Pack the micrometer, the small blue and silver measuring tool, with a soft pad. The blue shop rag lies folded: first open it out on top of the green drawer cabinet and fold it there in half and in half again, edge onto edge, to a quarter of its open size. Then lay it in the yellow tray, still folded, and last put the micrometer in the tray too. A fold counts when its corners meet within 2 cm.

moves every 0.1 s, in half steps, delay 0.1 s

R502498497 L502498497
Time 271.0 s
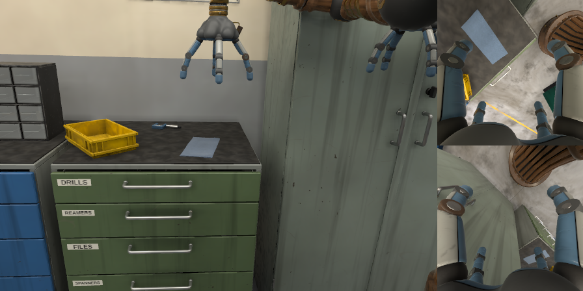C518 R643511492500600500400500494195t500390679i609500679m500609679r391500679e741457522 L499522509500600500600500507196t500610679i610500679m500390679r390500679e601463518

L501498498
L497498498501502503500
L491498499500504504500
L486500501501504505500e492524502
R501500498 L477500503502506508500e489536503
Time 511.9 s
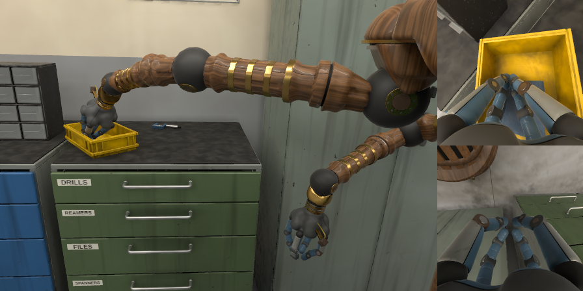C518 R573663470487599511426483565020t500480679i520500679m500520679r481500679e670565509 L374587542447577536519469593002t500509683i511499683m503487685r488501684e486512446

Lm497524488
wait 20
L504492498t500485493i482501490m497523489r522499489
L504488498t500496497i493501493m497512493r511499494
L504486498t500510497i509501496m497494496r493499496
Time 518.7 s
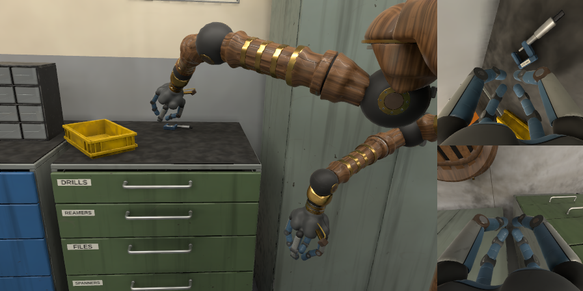C518 R573663470487599511426483565020t500480679i520500679m500520679r481500679e670565509 L437577598460577550589546502029t500524679i525500679m500476679r476500679e499496466

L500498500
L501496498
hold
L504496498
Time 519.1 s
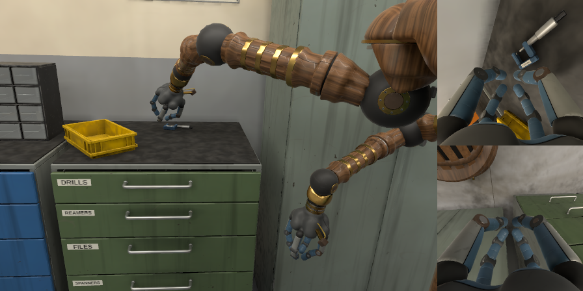C518 R573663470487599511426483565020t500480679i520500679m500520679r481500679e670565509 L437577598460577550589545502029t500524679i525500679m500476679r476500679e499497466

hold
L506498501495506504500
L509500508491516511500
L511502513487524513500
L509502515487526513500
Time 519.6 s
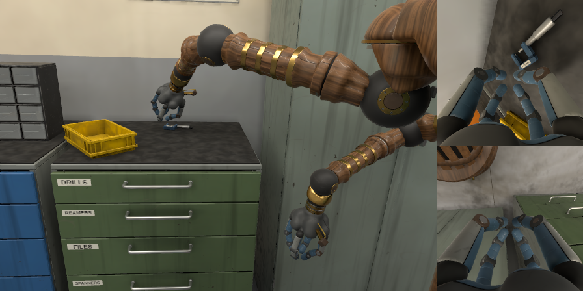C518 R573663470487599511426483565020t500480679i520500679m500520679r481500679e670565509 L438578600460577550586550492029t500524679i525500679m500476679r476500679e500499469

L509500515487528513500
L511500513486528515500
L512502515486526515500
L511500516486526515500
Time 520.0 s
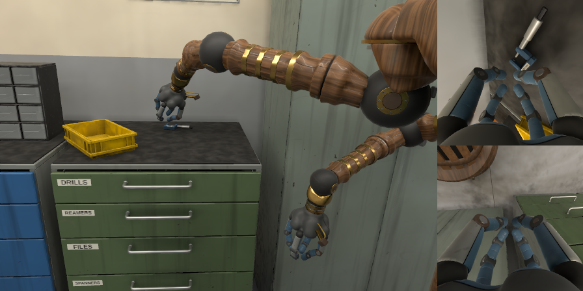C518 R573663470487599511426483565020t500480679i520500679m500520679r481500679e670565509 L439579604463578550576556468029t500524679i525500679m500476679r476500679e502503472

L511500516486526515500
L512502515486526515500
L509502512486526515500e525526536
L509502512487526513500e526526537
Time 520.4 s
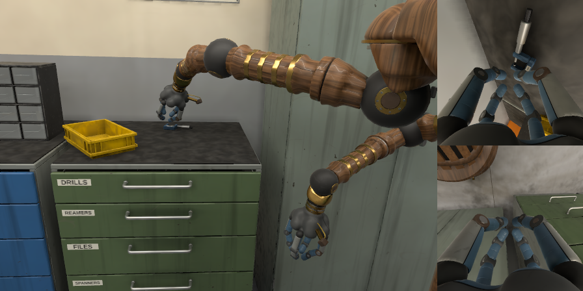C518 R573663470487599511426483565020t500480679i520500679m500520679r480500679e670565509 L441580608464580548561559447029t500524679i525500679m500476679r476500679e505507478

L510506511488522512500
L510514506493514507500
L505518503497506505500
L503522499
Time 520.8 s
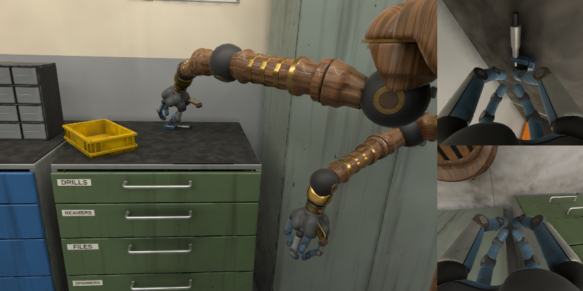C518 R573663470487599511426483565020t500480679i520500679m500520679r481500679e670565509 L442583611466581548548559435029t500524679i525500679m500476679r476500679e508511482

L505518496
hold
Lt500502501
L504498498t500503501
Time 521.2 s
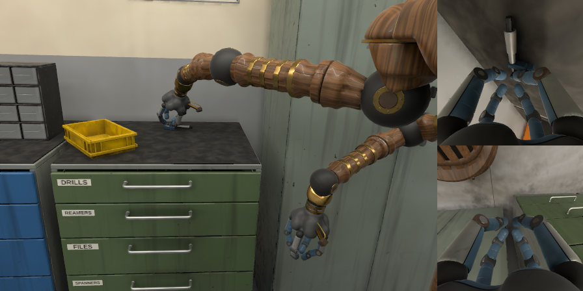C518 R573663470487599511426483565020t500480679i520500679m500520679r481500679e670565509 L442586611465581547547559435027t500523678i525500679m500476679r476500679e508512482

hold
hold
L514498485t500504501
L521498473
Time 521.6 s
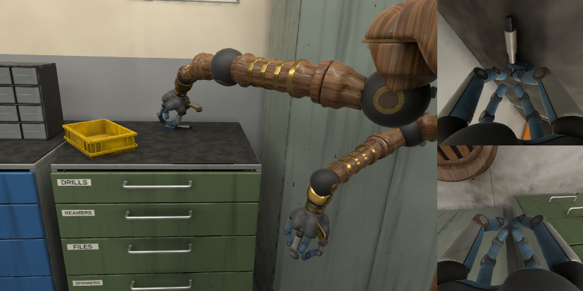C518 R573663470487599511426483565020t500480679i520500679m500520679r481500679e670565509 L443586611465581547548559435027t500523678i525500679m500476679r476500679e507511480

L528496461t500505502
L534498455499500497500e476466462
L537498450496500495500t500505502e482464463
L540500447t500505502e481468465
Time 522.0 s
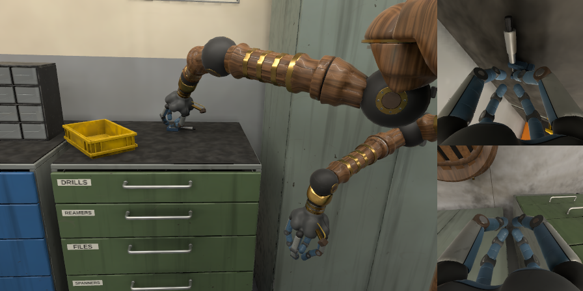C518 R573663469487599511426483565020t500480679i520500679m500520679r481500679e670565509 L448586604465581547548559435029t500524678i525500679m500476679r476500679e502503473

L540500447495502497500e484470465
L540500447494502494500t500504502
L539500449496500495500e480492464
L537500450495500497500t500504502e480498464
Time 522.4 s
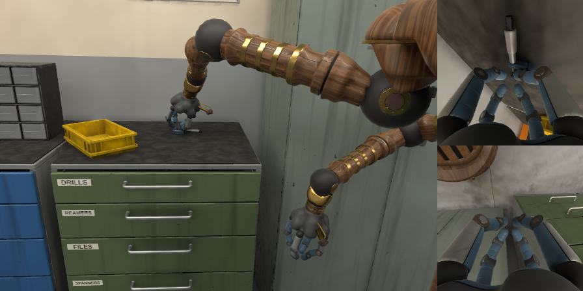C518 R573663470487599511426483565020t500480679i520500679m500520679r481500679e670565509 L457586591468584544549555432030t500525679i525500679m500476679r476500679e497493460

L531500458495500497500t500504502
L523496470496500495500
L515478483
L505458491496502500500
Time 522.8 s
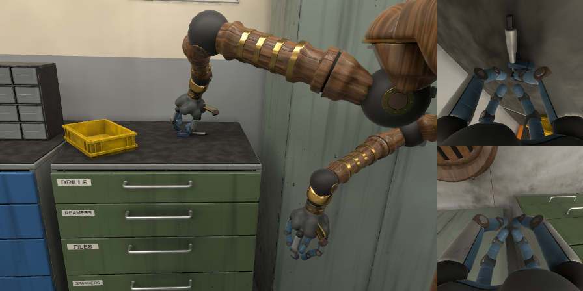C518 R573663470487599511426483565020t500480679i520500679m500520679r481500679e670565509 L463586583470586542551552431032t500527680i525500679m500476679r476500679e495489455

L501452494486510496500t500498499
L504458490476516490500t500497498
L508464491470518488500
L508470491471518489500t500498499
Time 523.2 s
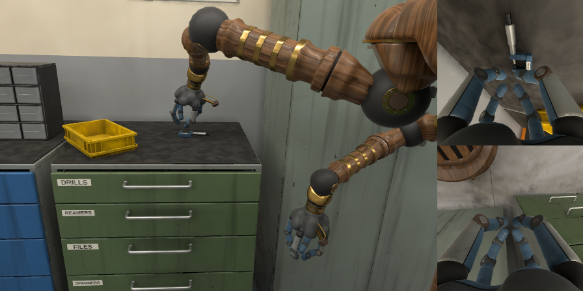C518 R573663470487599511426483565020t500480679i520500679m500520679r481500679e670565509 L463577581477592533546540421031t500526679i525500679m500476679r476500679e496489458

L509482494484510492500t500499500
L503492495
Le507504516
hold
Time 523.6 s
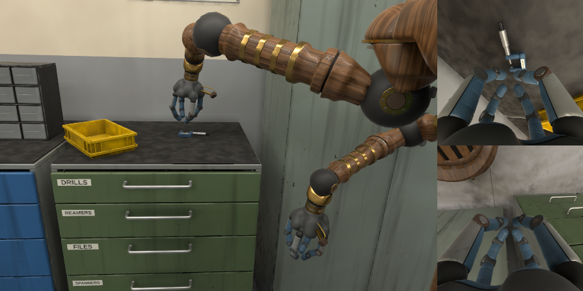C518 R573663470487599511426483565020t500480679i520500679m500520679r481500679e670565509 L464575580483596524543529414030t500525679i525500679m500476679r476500679e498490461

hold
L503502495495510497500t500503500i503500500m500497500r497500500
L501508494491520495500t500509500i509500500m500491500r491500500
L501510494490520496500t500514500i514500500m500486500r486500500
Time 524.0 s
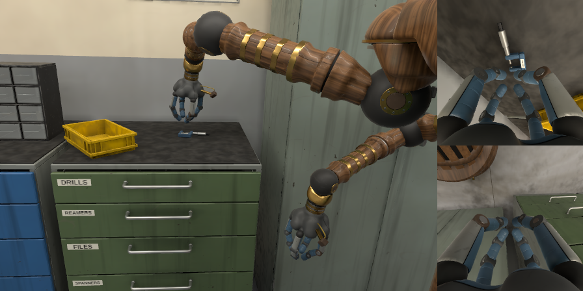C518 R573663470487599511426483565020t500480679i520500679m500520679r481500679e670565509 L465575579486596523538526411033t500526679i526500679m500474679r474500679e498492462

L504510493490520496500t500516500i517500500m500483500r482500500
L504508493491522495500t500517500i518500500m500481500r481500500
L503508495491522495500t500514500i515500500m500484500r485500500
L503510495491520495500m500490500
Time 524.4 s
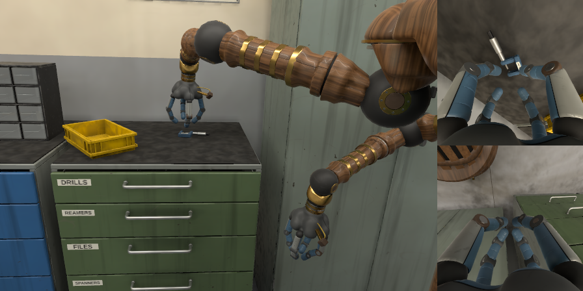C518 R573663470487599511426483565020t500480679i520500679m500520679r481500679e670565509 L465578578493598518523519405072t500546679i545500679m500455679r455500678e499498466

L504510493489520495500
L502510492489520495500
L503508495491520495500i501500500
L504508493491520495500
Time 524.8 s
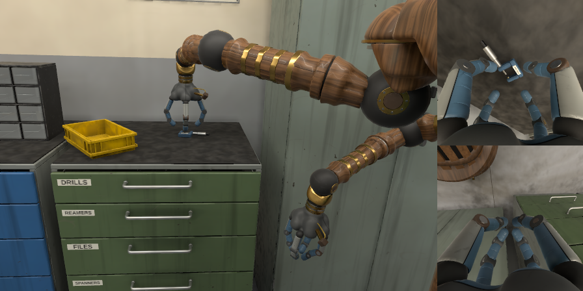C518 R573663470487599511426483565020t500480679i520500679m500520679r481500679e670565509 L465581577499599511508511401085t500552679i552500679m500448679r448500678e501503472

L504510493490522496500
L502510492490522496500
L504510493490518496500
L505504496494510499500
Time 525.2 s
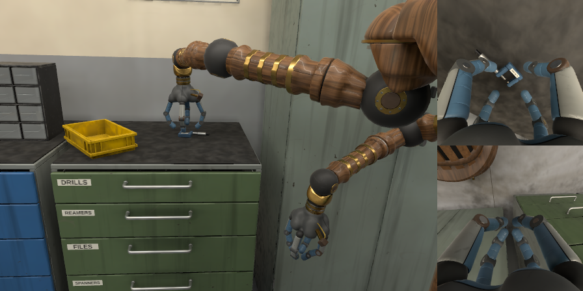C518 R573663470487599511426483565020t500480679i520500679m500520679r481500679e670565509 L465584576505600503492504400085t500552679i552500679m500448679r448500678e506508479

hold
L503496495
hold
hold
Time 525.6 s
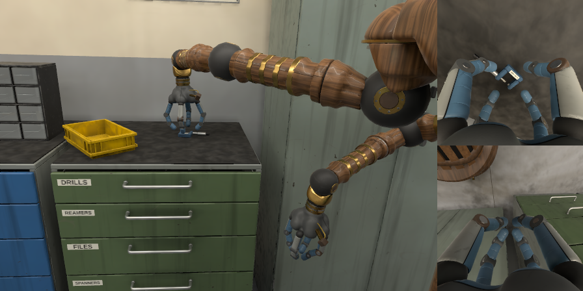C518 R573663470487599511426483565020t500480679i520500679m500520679r481500679e670565509 L465584576505600501489502401085t500552679i552500679m500448679r448500678e507509480

hold
L505498496
hold
hold
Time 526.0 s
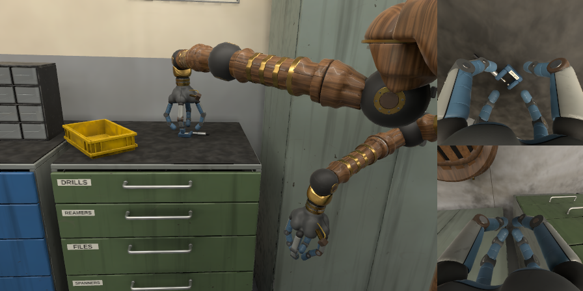C518 R573663470487599511426483565020t500480679i520500679m500520679r481500679e670565509 L466584576505600501489502401085t500552679i552500679m500448679r448500678e507508480

hold
L505510496
L504524498e513520517
L502530497e513522517
L502524497
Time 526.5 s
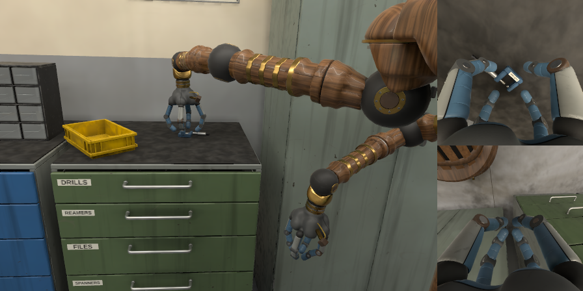C518 R573663470487599511426483565020t500480679i520500679m500520679r481500679e670565509 L465588576505600501489502401085t500552679i552500679m500448679r448500678e507510480

L503512495
hold
L505496496
hold
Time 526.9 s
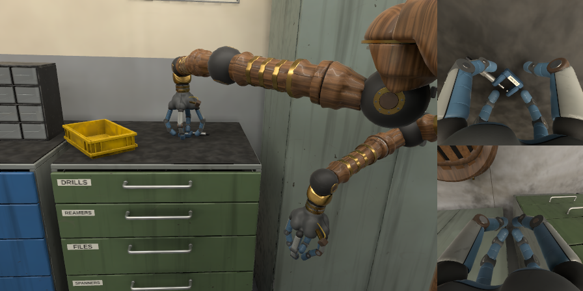C518 R573663470487599511426483565020t500480679i520500679m500520679r481500679e670565509 L465591576505600501489502401085t500552679i552500679m500448679r449500678e507511480

Lt500497500i498500500m500502500r502500500
Lt500495500i495500500m500504500r504500500
Lm500504500
Lt500495500i495500500m500504500r504500500
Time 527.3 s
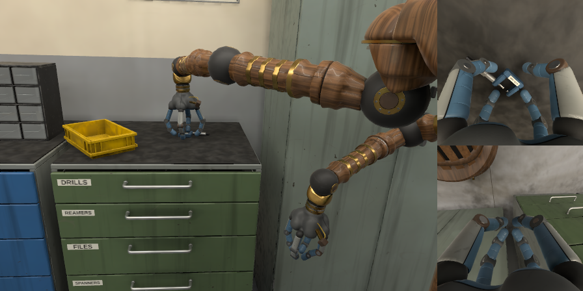C518 R573663470487599511426483565020t500480679i520500679m500520679r481500679e670565509 L465591576505600501489502401078t500548679i548500679m500451679r452500678e507511480

Lt500495500i495500500m500504500r504500500
Lt500495500i495500500m500504500
Lt500495500i495500500m500504500r504500500
Lt500495500i495500500m500504500r504500500
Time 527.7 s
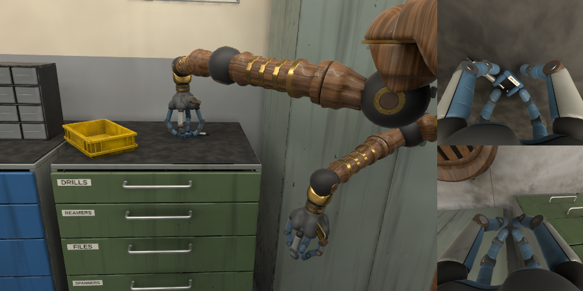C518 R573663470487599511426483565020t500480679i520500679m500520679r481500679e670565509 L465591576505600501489502401067t500542679i543500679m500455679r456500678e507511480

Lt500495500i495500500m500504500
Lt500495500i495500500m500504500r504500500
Lt500495500i495500500m500504500
Lt500495500i495500500m500504500r504500500
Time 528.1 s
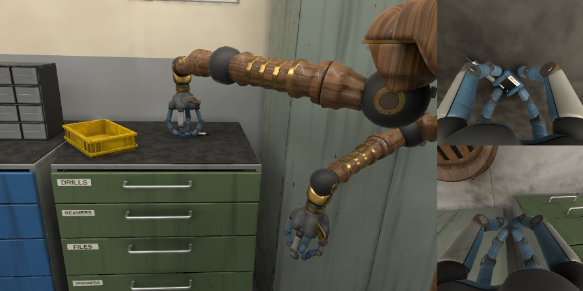C518 R573663470487599511426483565020t500480679i520500679m500520679r481500679e670565509 L465591576505600501489502401056t500536679i537500679m500460679r460500678e507511480

Lt500495500i495500500m500504500r504500500
Lt500495500i500500499m500504500
Lt500495500i501500499m500504500r499500500
Lt500495500i501500500m500505500
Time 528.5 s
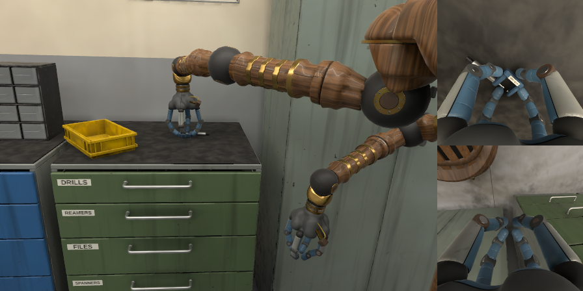C518 R573663470487599511426483565020t500480679i520500679m500520679r481500679e670565509 L465591576505600501489502401046t500529679i536500679m500464679r461500679e507511480

Lt500495500m500499500
Lt500495500m500499500
Lt500497498i494500498m500507497r506500498
Lt500490494i483500493m500520492r517500494
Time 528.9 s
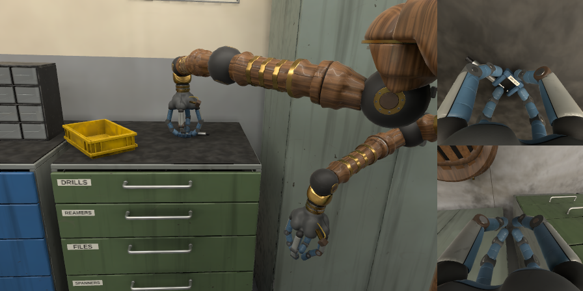C518 R573663470487599511426483565020t500480679i520500679m500520679r481500679e670565509 L465591576505600501489502401042t500525679i536500679m500464679r461500678e507511480

Lt500484490i473500486m500530485r527500488
Lt500482490i472500486m500530485r527499487
Li473499486m500526487
Lm500525488
